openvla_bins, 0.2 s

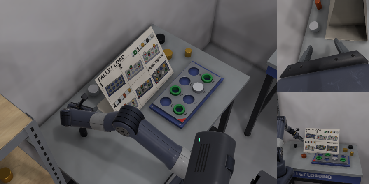R -245 71 1827, 23 -16 96, 95 25 -18, 76. Base. Camera 1616, -4 -58 -81

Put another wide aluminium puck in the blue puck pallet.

111 106 152 129 127 119 176 128 128 128
